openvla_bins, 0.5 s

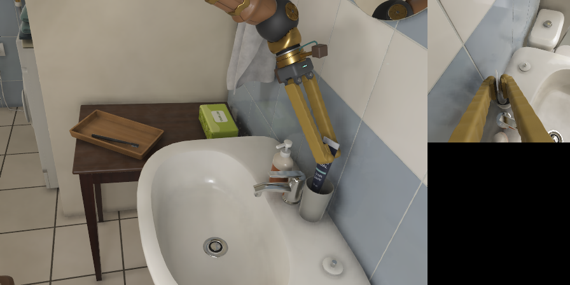R 259 23 919, 38 92 11, -71 37 -60, 7. Camera 1539, 9 -80 -59

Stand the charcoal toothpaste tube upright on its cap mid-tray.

132 93 101 128 128 128 10
